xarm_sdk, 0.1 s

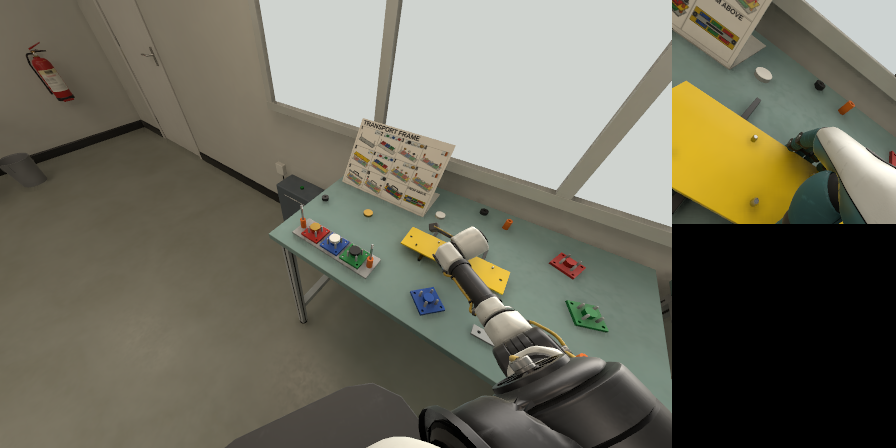R 420 -608 852, 7 2 -100, 51 -86 2, 96, tips 14 -9 124, 21 102 125, 3 101 125, -13 103 122, -27 96 107. Base. Head -22 45. Camera 66 -37 1558, 65 -26 -71, -37 -93 0
arm.set_servo_cartesian([419.7, -608.0, 851.7, 179.0, -3.9, 30.7])
arm.set_gripper_position(848)
arm.move_thumb(14.3, -9.1, 123.9)
arm.move_index(21.1, 102.4, 124.5)
arm.move_middle(3.5, 100.9, 125.3)
arm.move_ring(-12.7, 102.6, 121.7)
arm.move_little(-27.5, 95.7, 106.7)
base.move(0.0, 0.0, 0.0)
head.move(-21.9, 45.0)

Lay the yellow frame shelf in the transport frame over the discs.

arm.set_servo_cartesian([420.9, -605.1, 860.8, 179.0, -3.9, 30.7])
arm.set_gripper_position(715)
arm.move_thumb(14.1, 27.3, 127.0)
arm.move_index(20.2, 81.3, 127.5)
arm.move_middle(3.7, 91.3, 125.6)
arm.move_ring(-12.6, 97.6, 122.7)
arm.move_little(-27.5, 95.7, 106.8)
base.move(-0.1, 0.1, 0.0)
